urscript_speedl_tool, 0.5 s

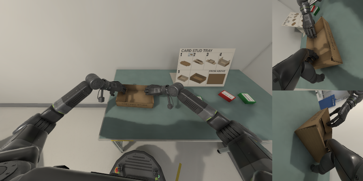R 121 552 455, 1 83 56, -100 -4 7, 56, tips 15 11 124, 21 83 125, 4 82 126, -12 83 121, -28 84 109. L -135 518 427, -8 96 28, -96 0 -28, 61, tips 15 -12 125, 21 -87 125, 4 -89 126, -12 -84 121, -28 -85 109. Base. Head 6 46. Camera 571, 0 75 66, 100 0 0

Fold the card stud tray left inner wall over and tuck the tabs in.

speedl(in_tool([0.000, 0.000, 0.000, 0.00, 0.00, 0.00]), a=5) # right
rq_move(112) # right
set_thumb([0.000, 0.000, 0.000]) # right
set_index([0.000, 0.000, 0.000]) # right
set_middle([0.000, 0.000, 0.000]) # right
set_ring([0.000, 0.000, 0.000]) # right
set_little([0.000, 0.000, 0.000]) # right
speedl(in_tool([-0.042, -0.015, 0.017, 0.00, -0.37, 0.35]), a=5) # left
rq_move(110) # left
set_thumb([0.000, -0.019, 0.000]) # left
set_index([0.001, 0.014, 0.000]) # left
set_middle([0.001, 0.008, 0.000]) # left
set_ring([0.000, 0.005, 0.000]) # left
set_little([0.000, -0.006, 0.000]) # left
set_base([0.000, 0.000, 0.000])
set_head([0.00, 0.00])
